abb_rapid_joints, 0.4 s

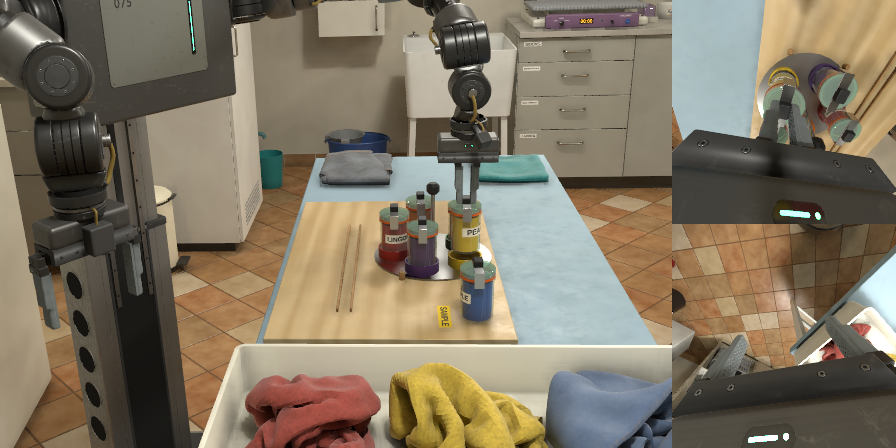R joints -59 139 30 105 -48 13 147, 500 -397 1067, 0 0 -100, 0 100 0, 110. L joints 99 40 -125 88 -61 8 -93, 554 367 1006, 0 0 -100, -78 -63 0, 15. Torso joints 885. Base. Camera 1371 -865 1522, -64 68 -36, 74 68 -4
T_ROB_R: MoveAbsJ [-59.3,139.0,30.1,105.5,-47.6,12.5,147.1], vmax, fine, tool0;
T_ROB_R: g_MoveTo 110.0;
T_ROB_L: MoveAbsJ [98.9,39.5,-125.2,88.1,-60.7,8.0,-92.7], vmax, fine, tool0;
T_ROB_L: g_MoveTo 14.7;
Set_torso [884.6];
Set_base [0.0,0.0,0.0];

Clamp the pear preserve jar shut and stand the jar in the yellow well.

T_ROB_L: MoveAbsJ [97.9,39.3,-125.3,87.2,-60.0,7.6,-93.1], vmax, fine, tool0;
T_ROB_L: g_MoveTo 7.3;
Set_base [0.1,0.0,0.0];
